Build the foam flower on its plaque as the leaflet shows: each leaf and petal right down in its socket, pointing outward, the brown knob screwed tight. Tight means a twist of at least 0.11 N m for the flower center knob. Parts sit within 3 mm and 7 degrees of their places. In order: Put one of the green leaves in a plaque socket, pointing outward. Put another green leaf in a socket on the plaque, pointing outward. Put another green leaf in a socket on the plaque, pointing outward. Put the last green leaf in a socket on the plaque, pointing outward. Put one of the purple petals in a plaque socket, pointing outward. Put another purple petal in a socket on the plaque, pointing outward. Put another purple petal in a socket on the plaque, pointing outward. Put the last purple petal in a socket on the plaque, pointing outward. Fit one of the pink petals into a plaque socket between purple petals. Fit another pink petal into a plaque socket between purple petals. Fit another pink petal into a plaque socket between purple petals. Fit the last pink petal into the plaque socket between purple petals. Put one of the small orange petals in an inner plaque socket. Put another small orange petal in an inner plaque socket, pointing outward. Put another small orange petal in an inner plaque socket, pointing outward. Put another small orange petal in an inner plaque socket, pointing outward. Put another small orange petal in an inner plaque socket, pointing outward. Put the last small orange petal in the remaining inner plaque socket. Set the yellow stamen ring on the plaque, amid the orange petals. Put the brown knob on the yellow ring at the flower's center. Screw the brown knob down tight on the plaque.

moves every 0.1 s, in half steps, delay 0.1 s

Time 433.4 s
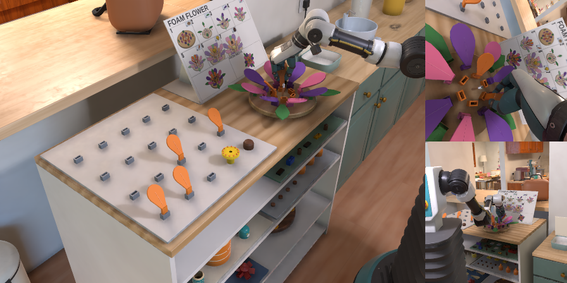C537 R554677581506598520400507498004t516532624i516558626m507545563r490543556l478542550e647641541

R500502500
Rt501518494
R502502498
R502500496504500502500
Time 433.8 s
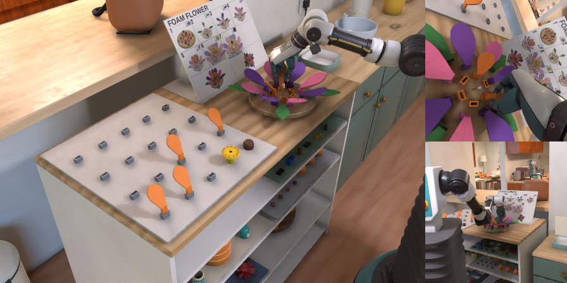C537 R554678581507598518400507497004t516532624i516558626m507545563r490543556l478542550e646640542

R502502494510500505500
R503500490517500509500
R505502488523502512500
R505502488525502512500
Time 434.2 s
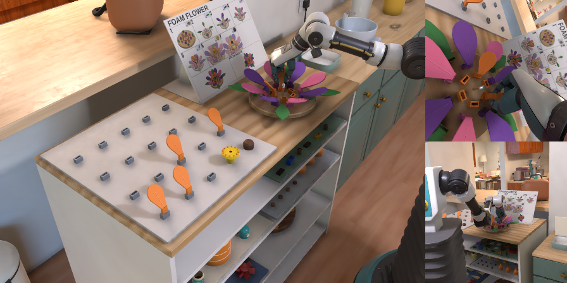C537 R554679581504597524400504497004t515533624i516558626m507545563r490543556l478542550e648642540

R505500490523500510500
R503498492515500507500
hold
hold
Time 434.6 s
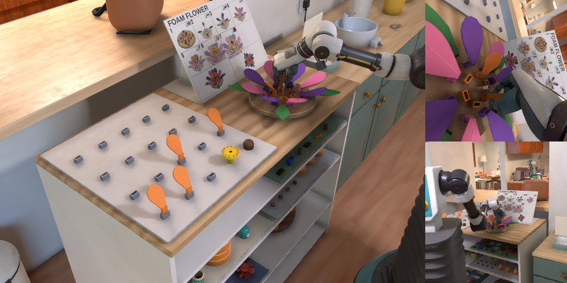C537 R555679579497593538400498498004t515533624i516558626m507545563r490543556l478542550e653647534

hold
hold
hold
R502502496506500502500
